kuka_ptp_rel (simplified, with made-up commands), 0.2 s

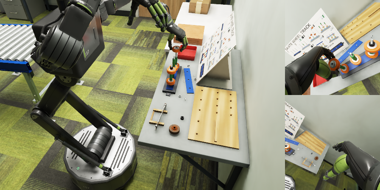R joints 126 36 -70 102 -87 109 -114, 405 -134 1282, 0 0 -100, 100 0 0, 96, tips 15 -12 123, 21 106 124, 4 106 125, -13 107 122, -28 104 102. L joints 101 72 -102 124 60 -65 60, 458 283 960, 0 0 -100, -100 0 0, 42, tips 16 -17 125, 24 -73 125, 7 -74 125, -10 -42 57, -21 -42 52. Torso joints 400. Base. Camera 595 -816 1599, -22 71 -67, 96 27 -3

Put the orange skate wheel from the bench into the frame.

L: PTP_REL {A1 -2.36, A2 -0.12, A3 -0.82, A4 -0.08, A5 -2.94, A6 1.69, A7 1.47}
L: GRIP(26.8)
L: SET_thumb({thumb_x -1.8, thumb_y 0.0, thumb_z 0.1})
